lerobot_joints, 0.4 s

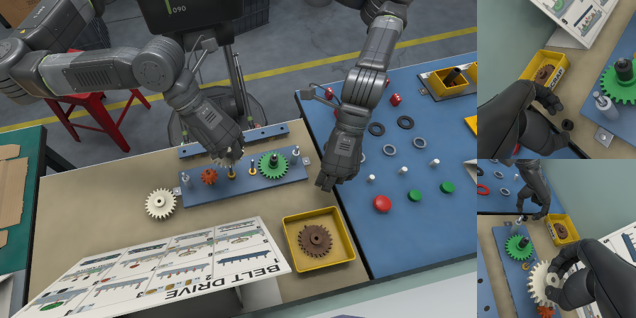R joints 102 29 -81 101 -106 68 -145, 535 -7 142, -1 0 -100, 77 64 -1, 16, tips 15 30 124, 25 62 125, 6 61 125, -10 42 56, -22 41 52. L joints 84 49 -73 91 73 -59 11, 610 211 42, 0 0 -100, -86 50 0, 34, tips 15 -22 124, 24 -71 126, 7 -72 126, -10 -40 66, -21 -40 59. Torso joints 182. Base. Camera 838 -24 673, -45 6 -89, 23 97 -5
{"right_j1.pos": 102.1, "right_j2.pos": 28.8, "right_j3.pos": -81.5, "right_j4.pos": 100.6, "right_j5.pos": -106.2, "right_j6.pos": 68.2, "right_j7.pos": -145.2, "right_grip.pos": 17, "right_thumb_x.pos": 14.9, "right_thumb_y.pos": 30.2, "right_thumb_z.pos": 124.3, "right_index_x.pos": 24.7, "right_index_y.pos": 62.2, "right_index_z.pos": 125.3, "right_middle_x.pos": 6.4, "right_middle_y.pos": 61.3, "right_middle_z.pos": 125.1, "right_ring_x.pos": -9.7, "right_ring_y.pos": 41.9, "right_ring_z.pos": 56.2, "right_little_x.pos": -21.7, "right_little_y.pos": 41.1, "right_little_z.pos": 51.5, "left_j1.pos": 84.0, "left_j2.pos": 48.5, "left_j3.pos": -73.3, "left_j4.pos": 90.6, "left_j5.pos": 72.9, "left_j6.pos": -58.6, "left_j7.pos": 11.5, "left_grip.pos": 35, "left_thumb_x.pos": 14.6, "left_thumb_y.pos": -22.3, "left_thumb_z.pos": 124.3, "left_index_x.pos": 23.6, "left_index_y.pos": -70.7, "left_index_z.pos": 125.7, "left_middle_x.pos": 6.7, "left_middle_y.pos": -71.7, "left_middle_z.pos": 125.8, "left_ring_x.pos": -9.6, "left_ring_y.pos": -40.5, "left_ring_z.pos": 66.1, "left_little_x.pos": -21.1, "left_little_y.pos": -39.6, "left_little_z.pos": 59.2, "t1.pos": 181.6, "forward.pos": 0.0, "left.pos": 0.0, "turn_left.pos": 0.0}

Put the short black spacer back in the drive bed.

{"right_j1.pos": 100.9, "right_j2.pos": 19.7, "right_j3.pos": -82.8, "right_j4.pos": 92.3, "right_j5.pos": -108.4, "right_j6.pos": 66.0, "right_j7.pos": -145.9, "right_grip.pos": 2, "right_thumb_x.pos": 16.9, "right_thumb_y.pos": 54.2, "right_thumb_z.pos": 115.4, "right_index_x.pos": 22.0, "right_index_y.pos": 48.9, "right_index_z.pos": 120.5, "right_middle_x.pos": 5.8, "right_middle_y.pos": 49.2, "right_middle_z.pos": 119.9, "right_ring_x.pos": -10.7, "right_ring_y.pos": 42.8, "right_ring_z.pos": 55.4, "right_little_x.pos": -21.5, "right_little_y.pos": 41.5, "right_little_z.pos": 51.1, "left_j1.pos": 84.0, "left_j2.pos": 48.5, "left_j3.pos": -73.3, "left_j4.pos": 90.7, "left_j5.pos": 72.8, "left_j6.pos": -58.6, "left_j7.pos": 11.6, "left_grip.pos": 35, "left_thumb_x.pos": 14.8, "left_thumb_y.pos": -21.6, "left_thumb_z.pos": 124.3, "left_index_x.pos": 23.6, "left_index_y.pos": -70.8, "left_index_z.pos": 125.6, "left_middle_x.pos": 6.6, "left_middle_y.pos": -72.2, "left_middle_z.pos": 125.8, "left_ring_x.pos": -9.6, "left_ring_y.pos": -40.5, "left_ring_z.pos": 65.8, "left_little_x.pos": -20.9, "left_little_y.pos": -39.6, "left_little_z.pos": 59.3, "t1.pos": 181.6, "forward.pos": 0.2, "left.pos": 0.0, "turn_left.pos": 0.0}
